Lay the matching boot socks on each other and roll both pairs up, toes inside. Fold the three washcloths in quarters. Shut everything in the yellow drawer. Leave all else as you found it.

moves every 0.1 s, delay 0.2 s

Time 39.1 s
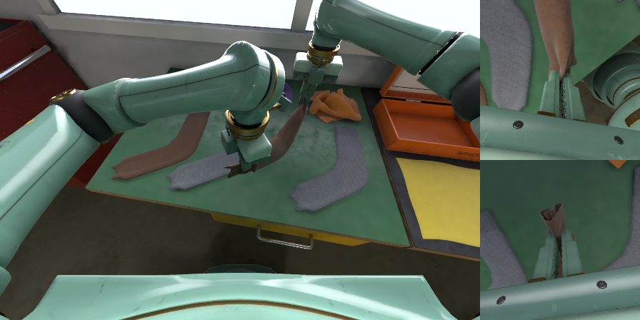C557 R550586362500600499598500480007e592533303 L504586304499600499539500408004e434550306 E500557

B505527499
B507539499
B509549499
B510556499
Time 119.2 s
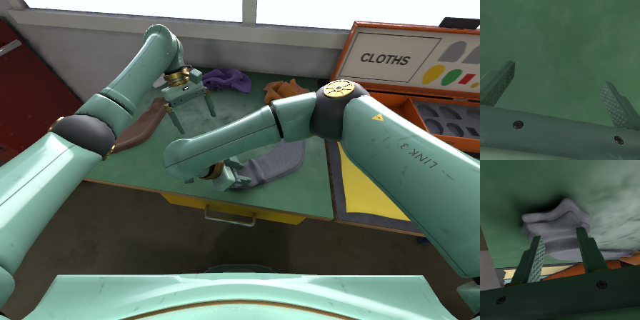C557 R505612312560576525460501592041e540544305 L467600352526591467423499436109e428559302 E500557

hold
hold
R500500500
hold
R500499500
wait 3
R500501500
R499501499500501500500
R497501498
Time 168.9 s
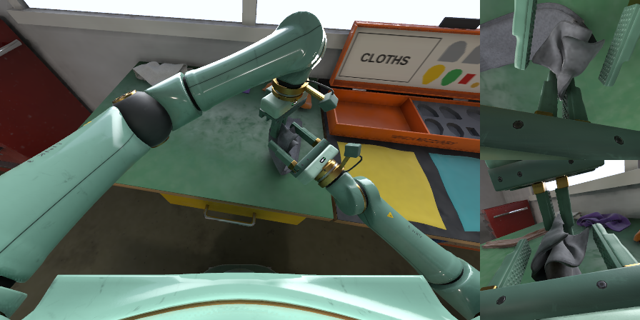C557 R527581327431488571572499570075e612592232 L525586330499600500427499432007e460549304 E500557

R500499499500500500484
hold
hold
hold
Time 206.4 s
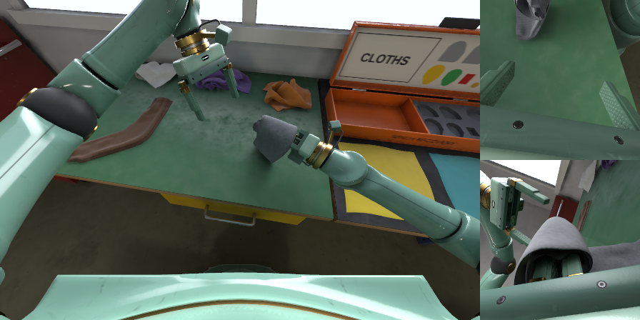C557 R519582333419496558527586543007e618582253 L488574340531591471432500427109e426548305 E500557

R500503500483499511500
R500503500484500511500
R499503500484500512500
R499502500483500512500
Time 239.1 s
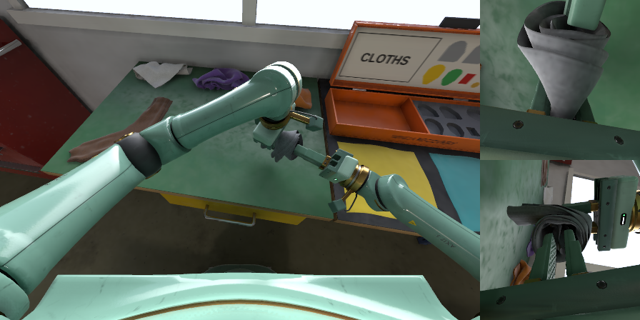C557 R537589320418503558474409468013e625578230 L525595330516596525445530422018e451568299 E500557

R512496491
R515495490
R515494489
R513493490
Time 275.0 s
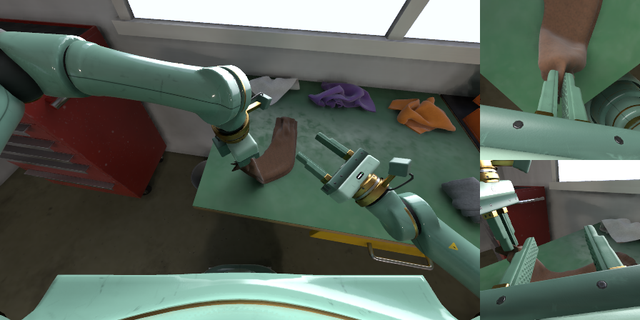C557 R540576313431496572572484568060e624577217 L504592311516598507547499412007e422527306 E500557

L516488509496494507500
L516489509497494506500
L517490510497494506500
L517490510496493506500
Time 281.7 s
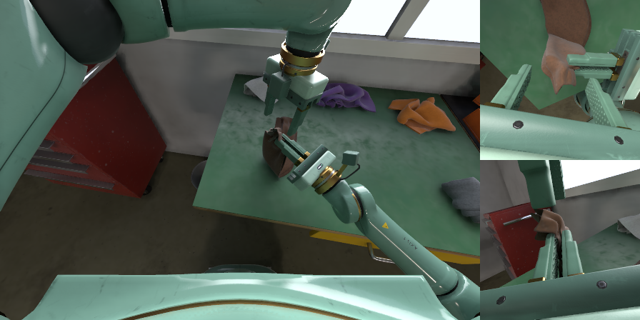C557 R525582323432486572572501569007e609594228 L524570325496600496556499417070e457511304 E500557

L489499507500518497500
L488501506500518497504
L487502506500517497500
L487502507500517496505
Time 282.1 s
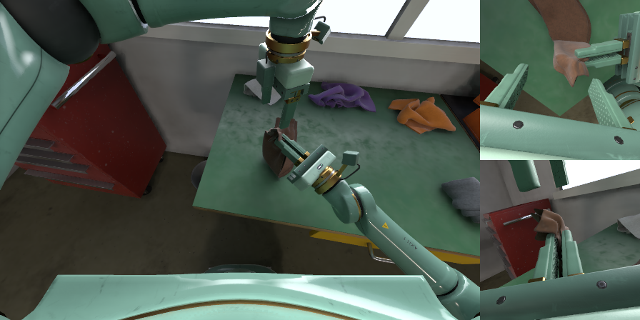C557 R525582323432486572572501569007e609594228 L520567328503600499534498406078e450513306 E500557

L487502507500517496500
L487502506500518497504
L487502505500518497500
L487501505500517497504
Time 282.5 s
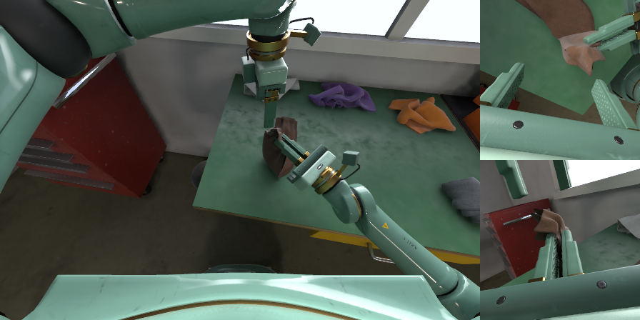C557 R525582323432486572572501569007e609594228 L514568331508600498509497400087e442519307 E500557

L487502506500517497500
L487502506500517497504
L486502506500518496500
L485502506500517496503
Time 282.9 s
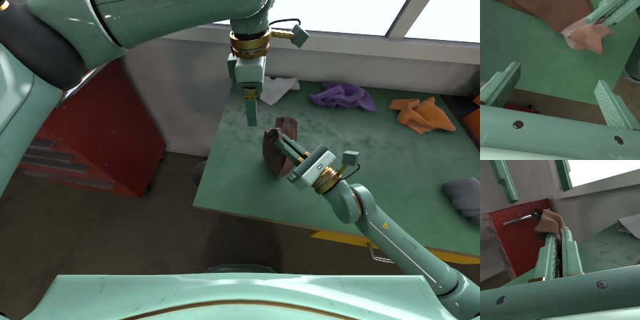C557 R525582323432486572572501569007e609594228 L509569334511599496483498401095e437524308 E500557

L483503505499516495500
L481503504497515493503
L477504503495514492500
L474505502494514491504
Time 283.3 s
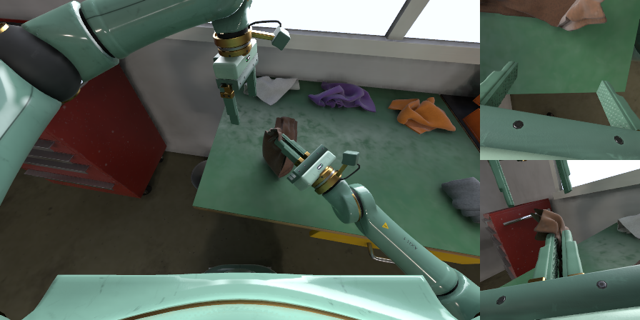C557 R525582323432486572572501569007e609594228 L503570336516598491459499409102e431529308 E500557

L472505502494514491500
L473504501494513491500
L478503501495510492500
L485502501496507495500
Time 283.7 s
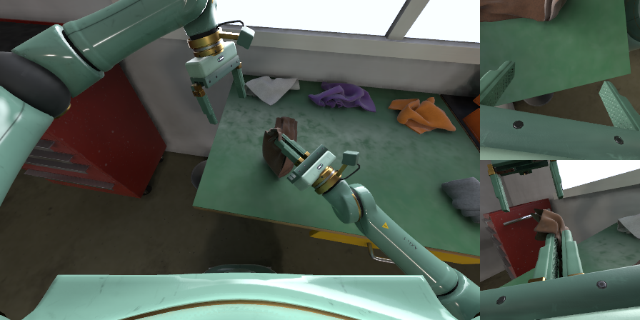C557 R525582323432486572572501569007e609594228 L492572338526595480441499420109e422536306 E500557

L492501500498504498500
hold
L500500499500500500500
hold
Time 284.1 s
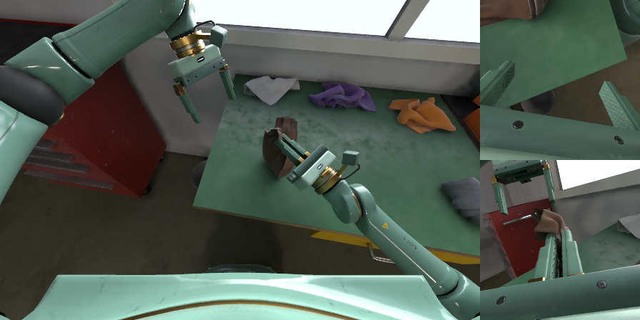C557 R525582323432486572572501569007e609594228 L485573338531591471432500427109e418539305 E500557

R500499499499500501500
R501499500494499506500
R502499500490497511500
R501499501488497513500
R500499501487497513500
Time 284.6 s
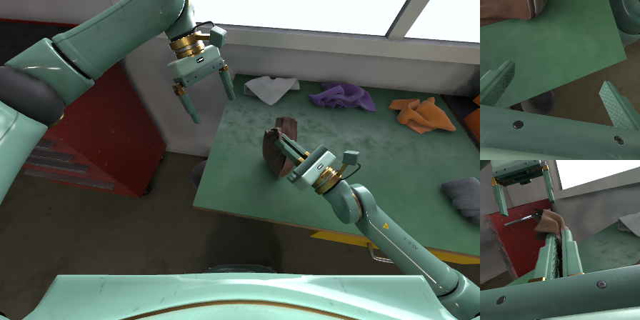C557 R525581323432486572572506569007e609594228 L485573338531591471432500427109e418539305 E500557

R499499500487497513500
R500500500488497513500
R500500500488497514500
R500499500488497514500
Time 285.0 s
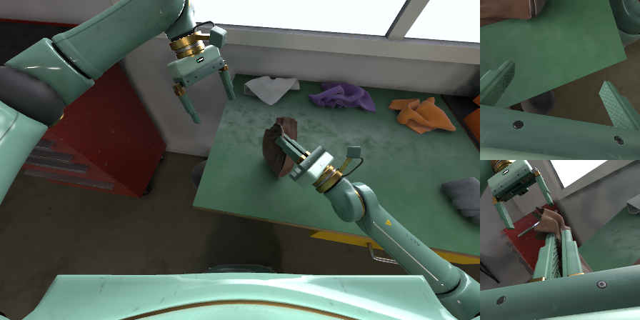C557 R525581323431487571565532569007e610593228 L485573338531591471432500427109e418539305 E500557

R500499500487497513500
R500499500487497513500
R500499500487497513500
R499500500488497513500
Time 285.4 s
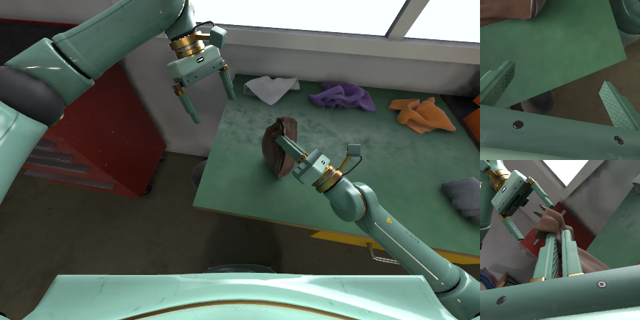C557 R526581323431486571554556563007e610593229 L485573338531591471432500427109e418539305 E500557

R499500500488497513500
R500499500487497514500
R500499500487497514500
R499499500487498513500
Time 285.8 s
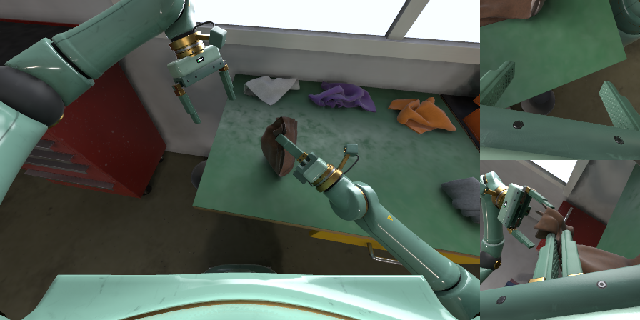C557 R525581324431486571538576553007e611593230 L485573338531591471432500427109e418539305 E500557

R499500501487498513500
R499499500488497513500
R500499500488497513500
R500500500487497514500
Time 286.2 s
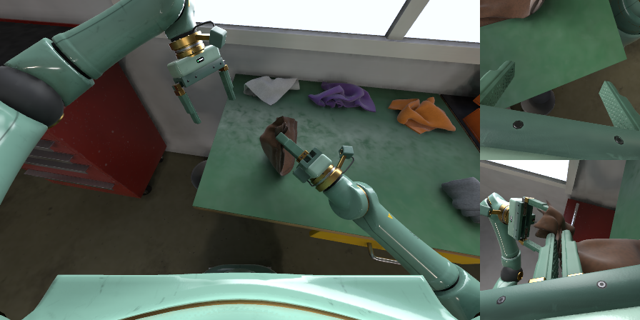C557 R525581324431486571520590538006e610593230 L485573338531591471432500427109e418539305 E500557

R500500500487497514500
R500500501487497513500
R500499501488497513500
R500499500488497513500
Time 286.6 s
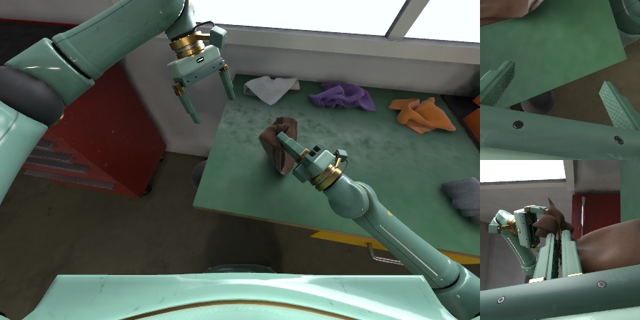C557 R525581324430485570500598520006e611593231 L485573338531591471432500427109e418539305 E500557

R500499499487497513500
R499499499487498513500
R499499500487498513500
R500499500487497513500
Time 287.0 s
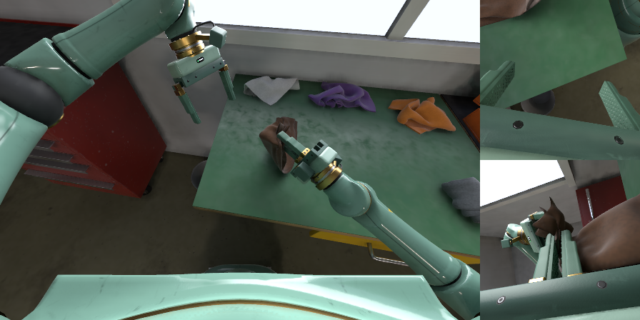C557 R525581325430485570481598501006e612592232 L485573338531591471432500427109e418539305 E500557

R500500500487497513500
R500500500487497513500
R500499500487497513500
R500499501487497514500
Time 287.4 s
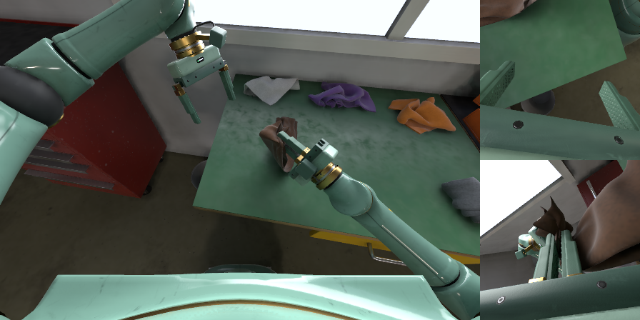C557 R525581325430486570463591482006e611593231 L485573338531591471432500427109e418539305 E500557

R499500501487498514500
R500500501487498513500e491507494
R499500500487497513500e487510491
R499499499488497513500e485511490
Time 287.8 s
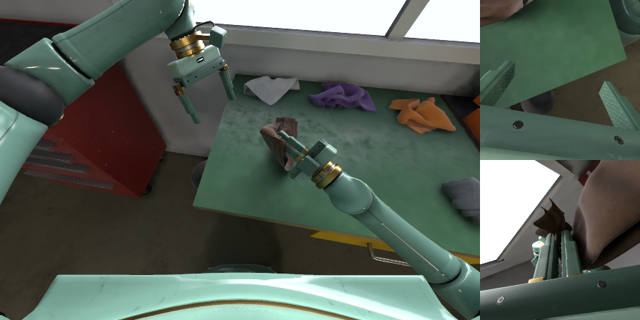C557 R525581325430486570448577464006e611592232 L485573338531591471432500427109e418539304 E500557

R500500500488498513500e482512489
R500500500487498513500e482511490
R500499500487497513500
R500499500487497513500e491505496
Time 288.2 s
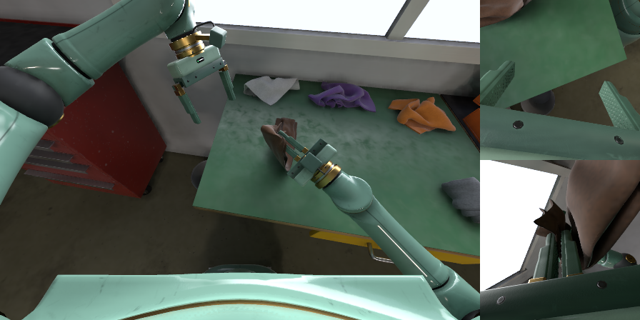C557 R525581325430485570437558449006e605597228 L485573338531591471432500427109e418539305 E500557

R500500500487497513500
R499500500487498513500
R500500500487498513500
R500499500487497513500
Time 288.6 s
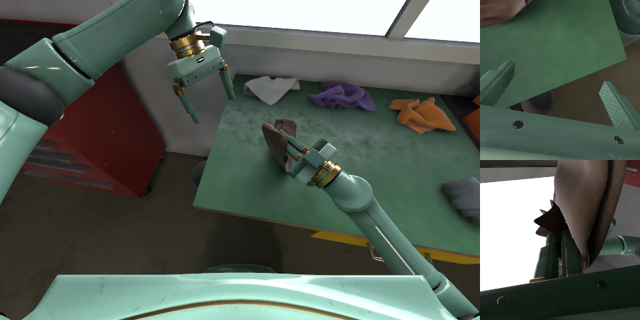C557 R525581326430486570430534437006e601599226 L485573338531591471432500427109e418539305 E500557

R500500500487497513500e493504498
R500500500487497513500
R500500500487498512500
R500499500487498512500
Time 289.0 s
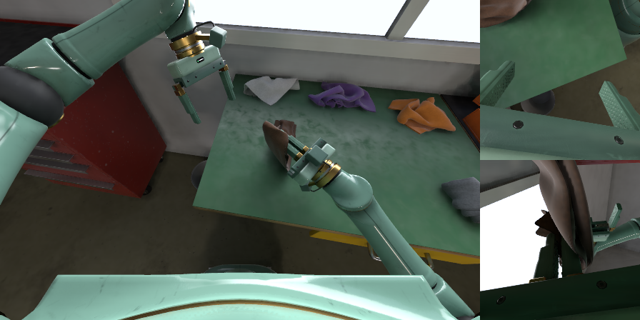C557 R525581326430486570429507430006e598601225 L485573338531591471432500427109e418539305 E500557

R499499500487497513500
R499500500487497513500
R500499501487498513500
R500499500486498513500
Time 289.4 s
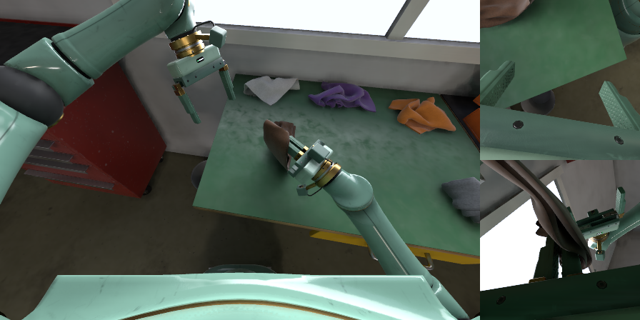C557 R525581326430487570433481429006e596602224 L485573338531591471432500427109e418539305 E500557

R500499500487497513500
R500500500487497513500
R500500501487498513500
R499499500487498513500
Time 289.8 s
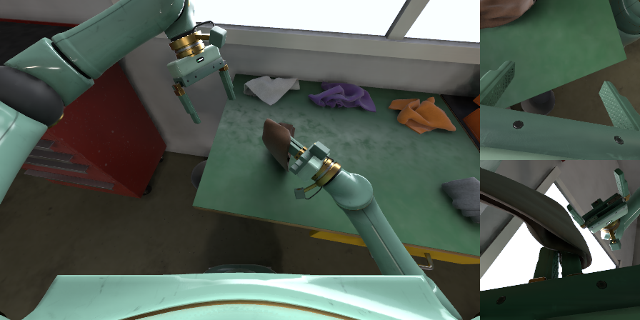C557 R525581326430487570441455433006e594603224 L485573338531591471432500427109e418539305 E500557

R499499500487497513500
R500499500487497513500e491503499
R500499500487497512500
R500500500487498511500
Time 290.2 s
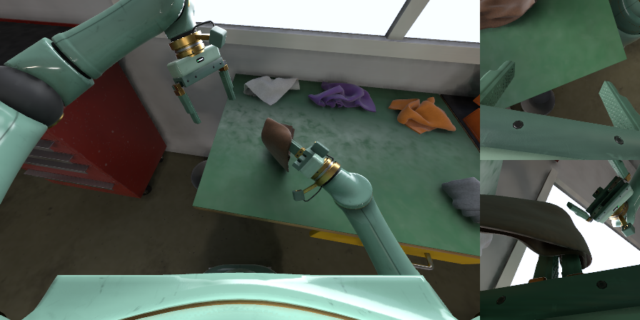C557 R524581327429487570455433442006e591604223 L485573338531591471432500427109e418539305 E500557

R500500500492499508500
hold
hold
hold
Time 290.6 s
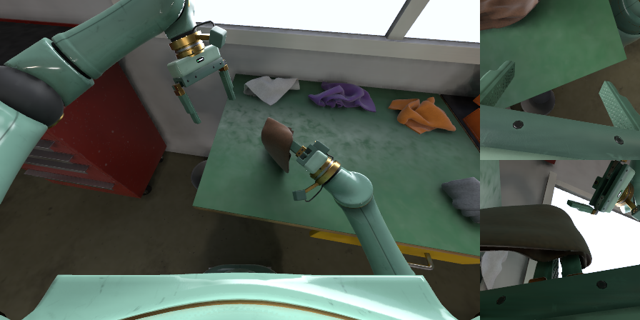C557 R524581327429488570468418453006e588605223 L485573338531591471432500427109e418539305 E500557

hold
R498500499495499505500
R497500498489497509500
R498500499487497512500
R499499500487497512500
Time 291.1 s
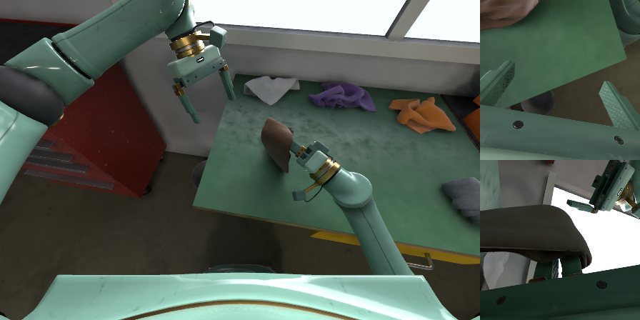C557 R524582327429488570471416455006e588605223 L485573338531591471432500427109e418539305 E500557

R499499500487497512500
R499499500487497512500
R499499500486497512500
R499499501486497512500
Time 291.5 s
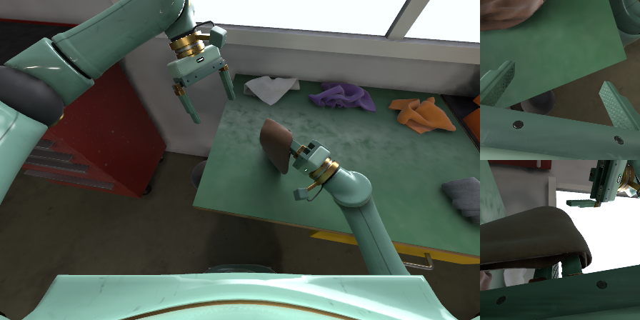C557 R523582327428489568488405471006e586606223 L485573338531591471432500427109e418539305 E500557

R499499501487497512500
R499500500487498512500
R499500500487498512500
R499500500486497512500
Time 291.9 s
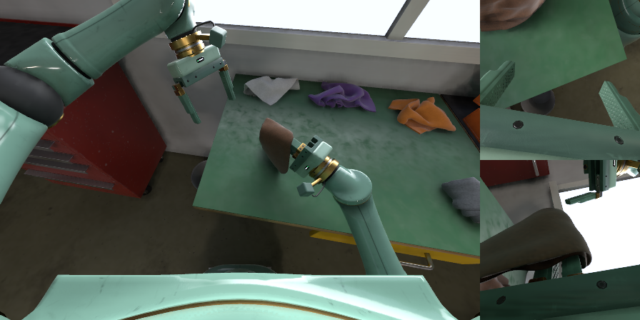C557 R523581327427490567506401491006e583606223 L485573338531591471432500427109e418539305 E500557

R499499501486497512500
R499499501487497512500
R499500500487498512500
R499500500486498512500
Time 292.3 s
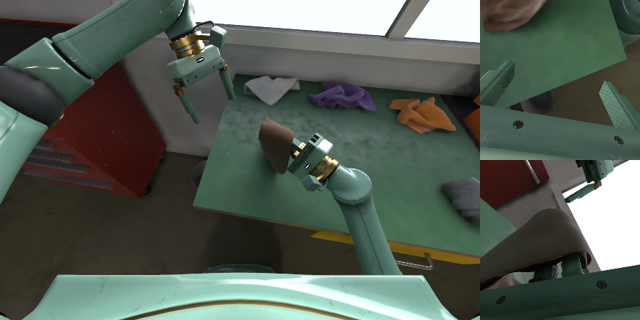C557 R522582327426490567523403511006e580607223 L485573338531591471432500427109e418539305 E500557

R499500500486497512500
R498499500486497512500
R499499500486498511500
R499499500486498511500
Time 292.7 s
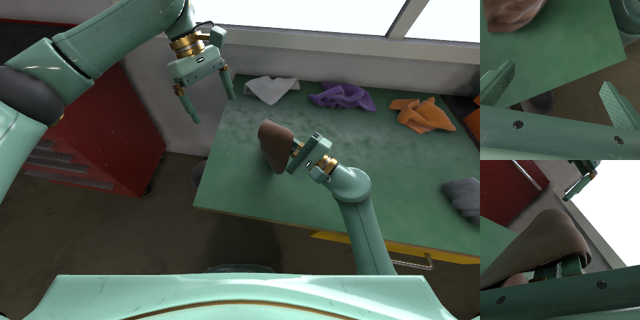C557 R522582328426490566537411528006e578608224 L485573338531591471432500427109e418539305 E500557

R499499501487497511500
R499500501487497512500
R499500501486498512500
R499500500486498511500
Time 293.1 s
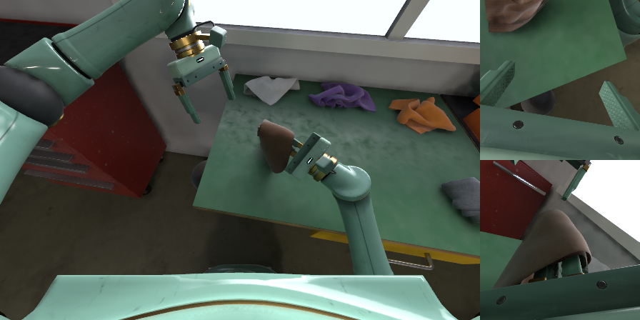C557 R521581328425491565550428549006e575608224 L485573338531591471432500427109e418539305 E500557

R499499500486497511500
R499499500486497511500e490501502
R499499501486498511500
R499499501486498511500
